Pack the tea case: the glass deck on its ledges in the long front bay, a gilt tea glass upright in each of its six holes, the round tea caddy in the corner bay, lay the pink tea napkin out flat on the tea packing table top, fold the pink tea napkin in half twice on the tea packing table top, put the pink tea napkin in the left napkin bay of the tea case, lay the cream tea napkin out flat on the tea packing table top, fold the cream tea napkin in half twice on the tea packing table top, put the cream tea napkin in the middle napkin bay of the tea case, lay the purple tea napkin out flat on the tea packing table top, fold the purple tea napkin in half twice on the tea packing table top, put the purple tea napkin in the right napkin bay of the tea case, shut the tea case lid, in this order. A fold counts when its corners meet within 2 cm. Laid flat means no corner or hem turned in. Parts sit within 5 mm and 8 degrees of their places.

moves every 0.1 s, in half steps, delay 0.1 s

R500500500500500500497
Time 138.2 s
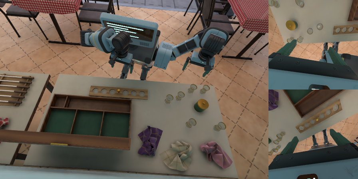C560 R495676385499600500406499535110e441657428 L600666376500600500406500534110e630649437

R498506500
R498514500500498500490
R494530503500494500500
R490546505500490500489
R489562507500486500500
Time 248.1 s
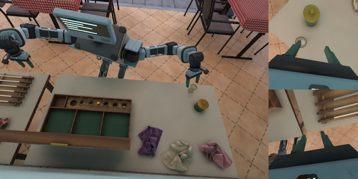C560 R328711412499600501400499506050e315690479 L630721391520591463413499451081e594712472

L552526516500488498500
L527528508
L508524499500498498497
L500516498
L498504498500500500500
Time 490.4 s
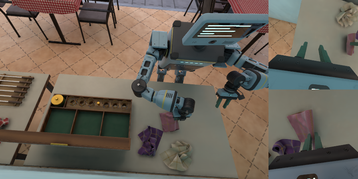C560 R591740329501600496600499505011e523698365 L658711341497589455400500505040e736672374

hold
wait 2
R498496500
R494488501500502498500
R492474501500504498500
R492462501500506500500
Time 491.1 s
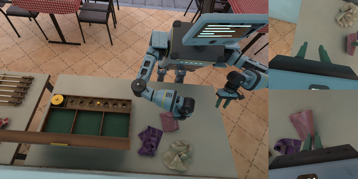C560 R590738329502600496600499504011e522696366 L658711341497589455400500505040e736672374

R490454501500508502500e492458499
R488448499500508500500e488444499
R486448499500508500500e488452501
R486450499502508500500e490458503
R484454497502512500500e490456505
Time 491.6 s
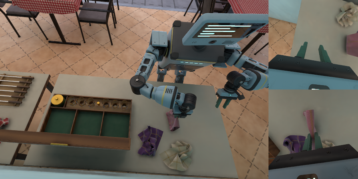C560 R587725329501600496600499497011e519685366 L658711341497589455400500505040e736672374

R482462496500516500500e487464507
R482470496500524500500e490478505
R480474496502530500500e489474507
R478478496502532500500e487468509
R478482498502534500500e485472511
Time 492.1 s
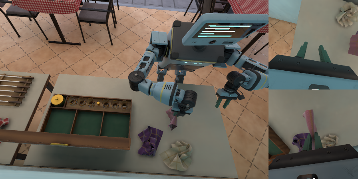C560 R581716328500600497597499476011e516676368 L658711341497589455400500505040e736672374

R478484498502534500500e487484509
R475486494500532500500
R473486494502534500500
R476480496502534500500
R476484496502532500500
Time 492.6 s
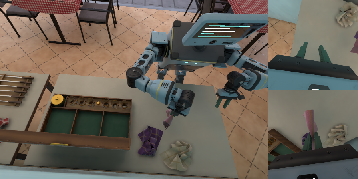C560 R574711327500600498584499446011e513673370 L658711341497589455400500505040e736672374

R475484494500534500500
R475486494500534500500
R475488494502532500500
R473492494502532500500
R473494494500532500500
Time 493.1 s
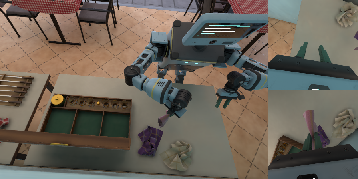C560 R568708326500600499563499423006e509672372 L658711341497589455400500505040e736672374

R473496494498534500500
R473498494500534500500e485494509
R473498494500534500500e487492511
R473498494500532500500e487494511
R474500496500532500500
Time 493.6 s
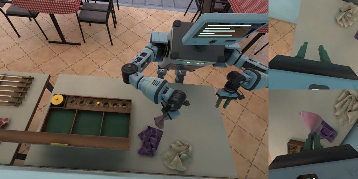C560 R560707324500600499535499406004e506671375 L658711341497589455400500505040e736672374

R474498496500534500500
R475498494500534500500
R475498494500530500500
R484500495500518500500
R496500498
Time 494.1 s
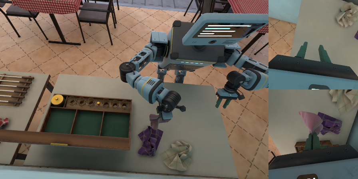C560 R553706323500600499506499400004e503671377 L658711341497589455400500505040e736672374

hold
hold
hold
R498500500500502500500
R488498497500516500500
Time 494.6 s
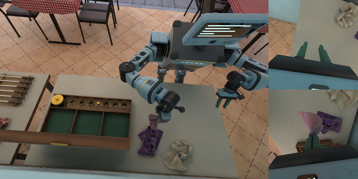C560 R553706323500600499505499400004e503671377 L658711341497589455400500505040e736672374

R477498494500528500500
R473498494500532500500
R471498494500534500500
R471498492500534500500
R475498494500534500500
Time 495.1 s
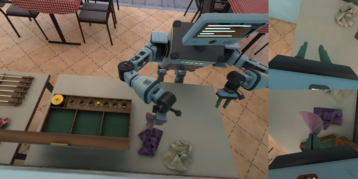C560 R548706322500600499481499402004e501671378 L658711341497589455400500505040e736672374

R474500496500534500500e491494509
R472500496500532500500e489494511
R470500497500532500500e489498511
R470502497500534502500e491500509
R470500497500534502500
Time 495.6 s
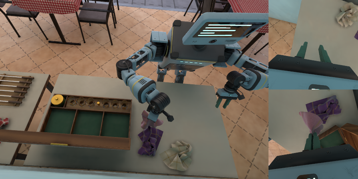C560 R540706320499600499451499413004e498670381 L658711341497589455400500505040e736672374

R468498497500534500500
R468500497500534500500
R468500497500532500500
R468500497502532500500
R468500499502534500500
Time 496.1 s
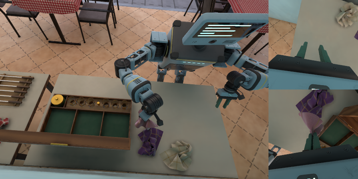C560 R531706319499600500424499435004e495671384 L658711341497589455400500505040e736672374

R468502499500534500500
R468502499500534502500
R468502497500534502500
R467502495500532500500e495496506
R468502497500532500500e495492506
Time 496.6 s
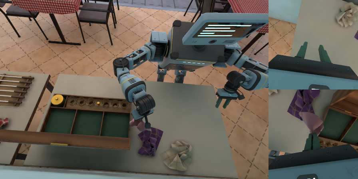C560 R522706319499600501407499463004e493671386 L658711341497589455400500505040e736672374

R468500497500534500500
R466502497500534500500
R462506499500532500500
R458512502502526500500
R456514502502520502500
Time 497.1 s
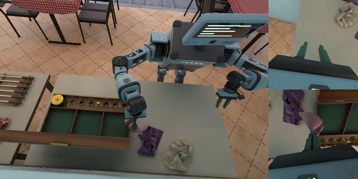C560 R512707318499600502400500493004e491672388 L658711341497589455400500505040e736672374

R458516502502516502500
R462516501502512500500
R472512500502508500500
R484508501500506500500
R494504501
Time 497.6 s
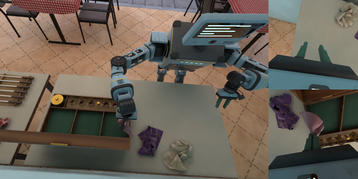C560 R503711318499600504400499505004e490673389 L658711341497589455400500505040e736672374

hold
hold
hold
hold
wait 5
R504500500
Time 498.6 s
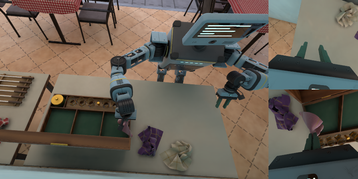C560 R503711318499600504400499506004e489673390 L658711341497589455400500505040e736672374

R508500499
R516498499
R522498500500500498500
R530498499500500496500
R534498499
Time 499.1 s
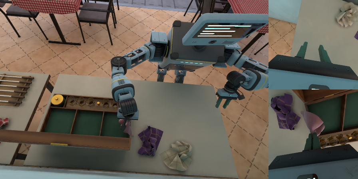C560 R507711318501600504400501506004e490674389 L658711341497589455400500505040e736672374

R536498499500500496500e503496494
R536500499e505494492
R532500497500500498500e507498489
R530502497502500496500e507502489
R526508498499500494500e502502496
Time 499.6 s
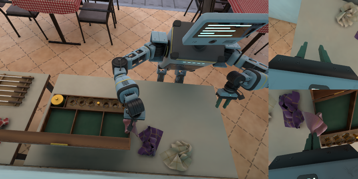C560 R516711318503600504400503506004e491673387 L658711341497589455400500505040e736672374

R520514496499500492500
R512522499499500490500
R506528501499500488500
R498530502499500486500
R492528501499500486500
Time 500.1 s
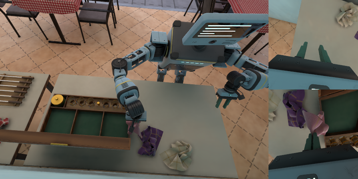C560 R520717317513599503401513506004e490677388 L658711341497589455400500505040e736672374

R484524501499500484500
R478520502498500482500
R472518500498500482500
R468516503498500482500
R466514501498500482500
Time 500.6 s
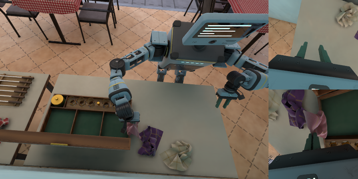C560 R513723318529596502405529506004e487681392 L658711341497589455400500505040e736672374

R468512501499500484500
R468514503499500486500
R468516503499500490500
R468514503499500492500
R468516503499500492500
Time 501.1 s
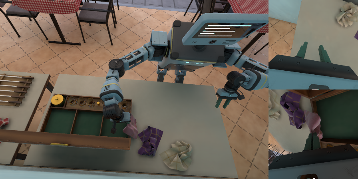C560 R505726318540592501408540505003e486684393 L658711341497589455400500505040e736672374

R468516503499500490500
R468514503499500490500
R472514502499500492500
R476512502499500494500
R484508501502500496500
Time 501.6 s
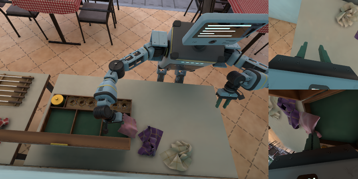C560 R496730319548588501412548505003e486687393 L658711341497589455400500505040e736672374

R490506499
hold
hold
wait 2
R498494500
R498488500500500504500
